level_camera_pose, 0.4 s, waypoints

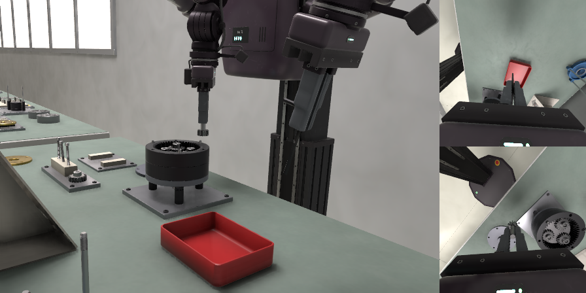R -34 137 911, 0 100 0, -4 0 -100, 11. L 107 70 483, -19 97 17, -66 0 -75, 5. Base. Camera 293, 1 22 98, 100 -4 0
R492534478500600500496500400011 L527517371481597517434500425005 B500500500

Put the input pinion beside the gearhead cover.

R492551481500600500471500404000 L527518371481597517434500425000
